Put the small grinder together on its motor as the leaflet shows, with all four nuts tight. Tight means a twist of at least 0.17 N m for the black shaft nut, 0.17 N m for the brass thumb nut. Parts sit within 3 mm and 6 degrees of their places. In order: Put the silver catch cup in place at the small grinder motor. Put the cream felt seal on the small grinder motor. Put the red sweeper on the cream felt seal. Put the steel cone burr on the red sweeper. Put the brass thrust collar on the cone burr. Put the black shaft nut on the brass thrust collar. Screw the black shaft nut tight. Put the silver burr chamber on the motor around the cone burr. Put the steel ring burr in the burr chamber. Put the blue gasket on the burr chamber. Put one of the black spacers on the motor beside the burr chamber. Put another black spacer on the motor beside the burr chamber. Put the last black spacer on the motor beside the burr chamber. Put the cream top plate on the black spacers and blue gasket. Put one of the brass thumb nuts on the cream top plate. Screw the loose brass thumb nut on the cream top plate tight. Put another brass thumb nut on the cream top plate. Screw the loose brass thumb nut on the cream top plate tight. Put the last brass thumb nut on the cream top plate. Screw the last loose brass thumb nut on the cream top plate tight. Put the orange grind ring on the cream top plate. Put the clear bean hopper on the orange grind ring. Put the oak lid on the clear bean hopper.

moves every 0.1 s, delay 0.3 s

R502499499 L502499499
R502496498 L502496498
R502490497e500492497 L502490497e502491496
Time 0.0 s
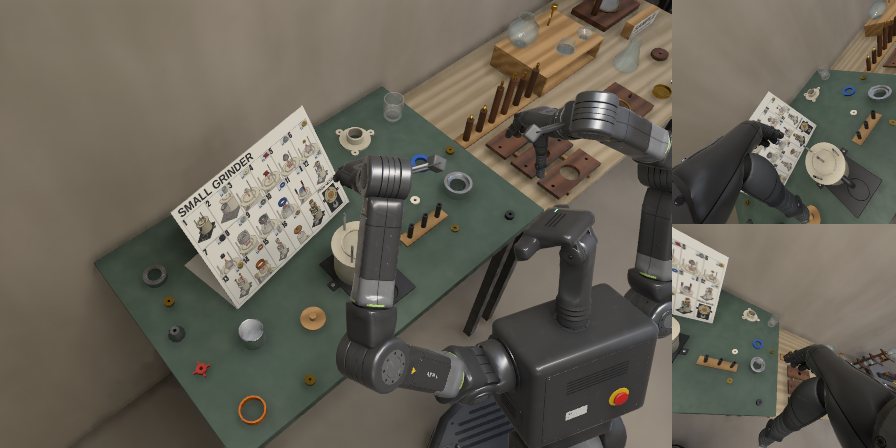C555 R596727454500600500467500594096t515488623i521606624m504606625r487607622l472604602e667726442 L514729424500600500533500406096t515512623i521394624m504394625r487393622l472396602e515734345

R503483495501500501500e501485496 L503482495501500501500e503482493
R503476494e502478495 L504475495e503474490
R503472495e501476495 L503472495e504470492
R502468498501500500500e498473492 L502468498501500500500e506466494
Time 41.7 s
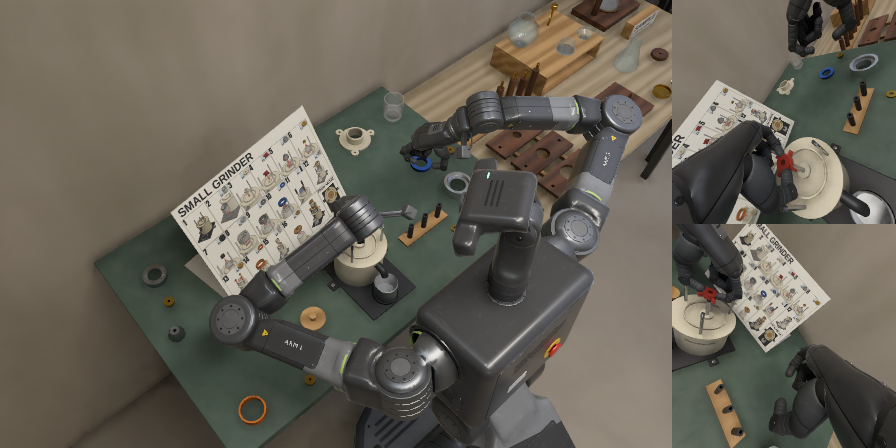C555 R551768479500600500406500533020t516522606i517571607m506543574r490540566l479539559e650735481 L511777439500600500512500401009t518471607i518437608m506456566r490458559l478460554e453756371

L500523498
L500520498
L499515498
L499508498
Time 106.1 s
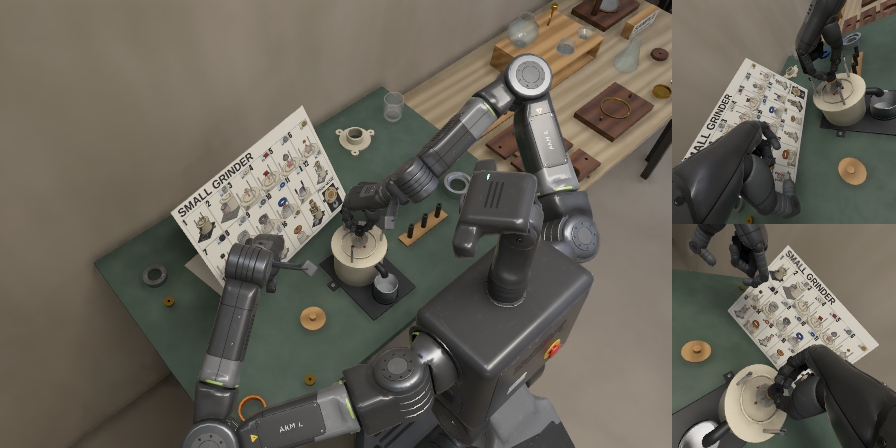C555 R512773440500600500412500548012t513534624i524560626m506561626r490540566l479539560e592704479 L467768407500600500492500400030t516484607i516422608m506456574r490460566l479461560e448751314

R502503500501568499500t505500501
R502503500501567499500
R502503500500567500500t506500501e465527489
R502503500500560499500e472539502
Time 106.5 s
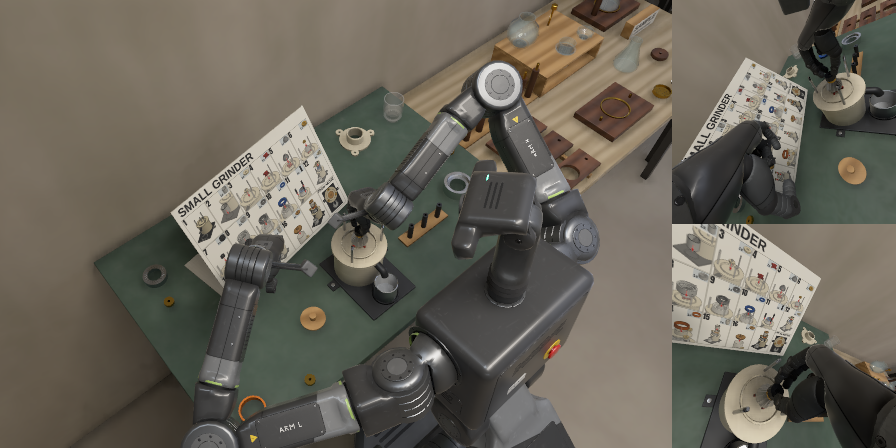C555 R512773440500600499479501598013t513533624i524560626m506561626r490540566l479539560e572698466 L467768407500600500492500400030t516484607i516422608m506456574r490460566l479461560e448751314

R501499501500518499500e491512500
R501496502500471499500e511476492
R501496501501442500500t504499500e525468499
R502496499501435500500e532481514
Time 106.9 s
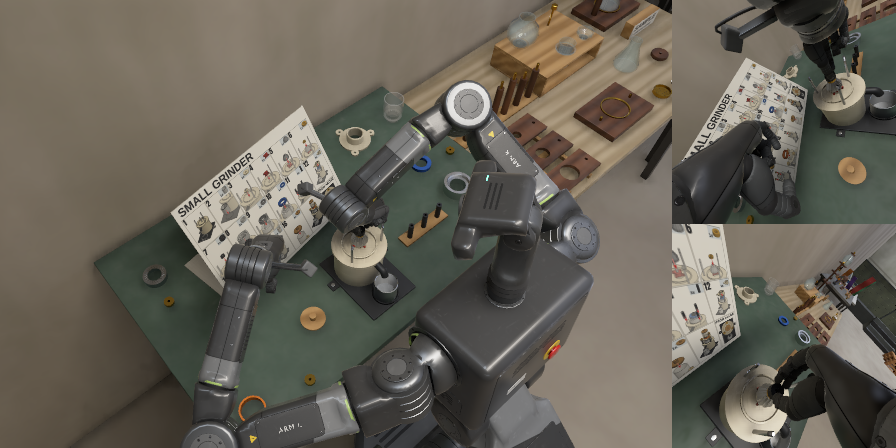C555 R512773439499600500561501580012t515534624i524560626m506561626r490540566l479539560e559705461 L467768407500600500492500400030t516484607i516422608m506456574r490460566l479461560e448751314

R502498499500434500500t498500500e536502530
R501498500500434500500t496500500
R500500500500434500500
R500499499500434501500
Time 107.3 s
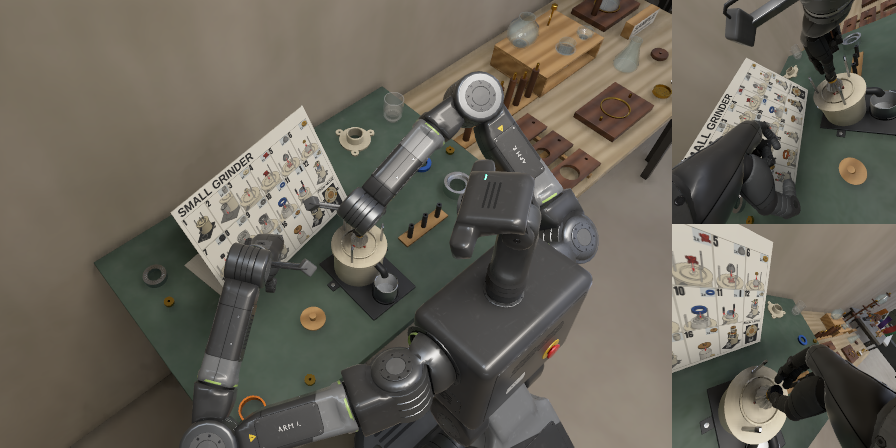C555 R512772440500600500509500600013t519533625i524560626m506561626r490540566l479539560e567698462 L467768407500600500492500400030t516484607i516422608m506456574r490460566l479461560e448751314

R501499499500438500500e551524534
R501498499500442501500
R501498500499446501500
R501499500499451501500
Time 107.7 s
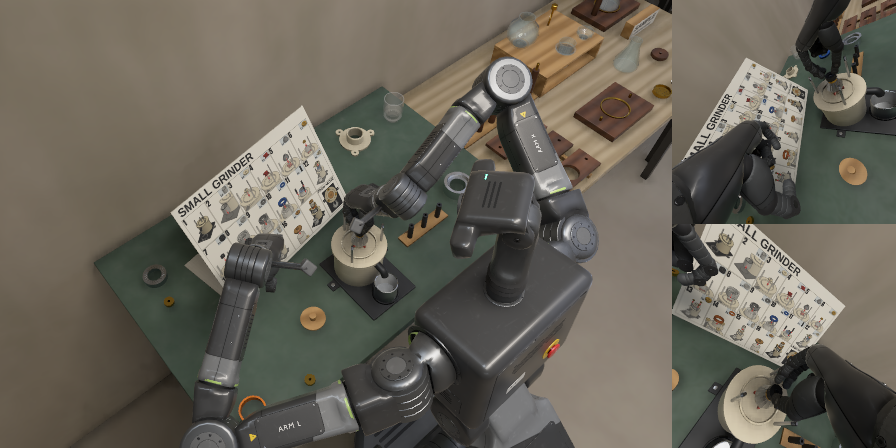C555 R512772440501600500428501570013t515533625i524560626m506561626r490540566l479539560e584703476 L467768408500600500492500400030t516484607i516422608m506456574r490460566l479461560e448751314

R501499501499455500500
R500499500499467501500e509517507
R500499500499483501500
hold
